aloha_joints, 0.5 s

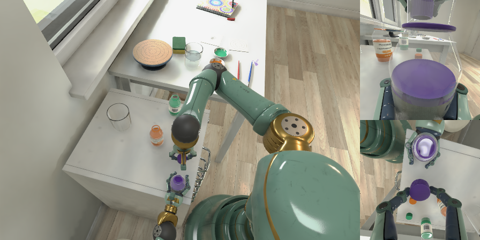R joints 95 45 -74 133 -86 102 -109, 319 -99 126, 0 0 -100, 96 29 0, 24, tips 0 -18 96, 0 17 97. L joints 59 42 -89 112 -1 19 140, 316 -72 43, 0 -100 0, -100 0 0, 28, tips 0 24 96, 0 -15 97. Torso joints 200. Camera 290 144 701, 10 -54 -83, -97 -24 4
[1.026, 0.728, -1.558, 1.962, -0.025, 0.337, 2.439, 0.34, 0.000, 0.024, 0.096, 0.000, -0.015, 0.097, 1.652, 0.788, -1.291, 2.313, -1.494, 1.773, -1.910, 0.29, 0.000, -0.018, 0.096, 0.000, 0.017, 0.097, 0.200]

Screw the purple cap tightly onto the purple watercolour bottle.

[1.027, 0.730, -1.559, 1.964, -0.025, 0.335, 2.439, 0.02, 0.000, 0.013, 0.094, 0.000, 0.006, 0.088, 1.763, 0.565, -1.390, 2.228, -1.461, 1.717, -2.536, 0.11, 0.000, -0.004, 0.091, 0.000, -0.002, 0.090, 0.200]
